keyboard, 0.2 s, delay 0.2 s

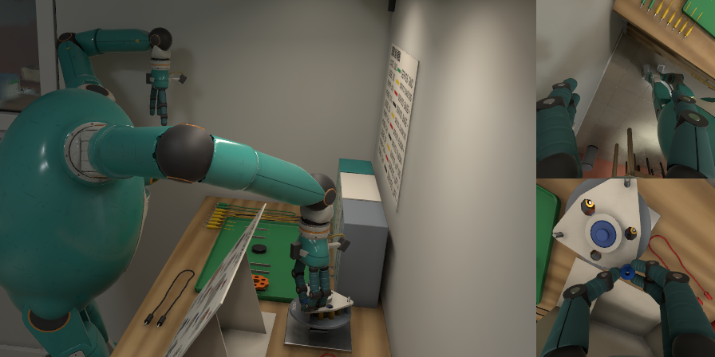R 119 590 1022, 1 100 0, 45 0 -89, 12, tips 0 -15 145, 12 15 146, -12 14 146. L -315 392 1761, 0 100 0, 34 0 -94, 126, tips 0 75 145, 12 -74 147, -12 -74 147. Base. Camera 691, 2 31 95, 100 -7 0

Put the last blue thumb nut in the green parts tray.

R> r2 s2 q20 x12
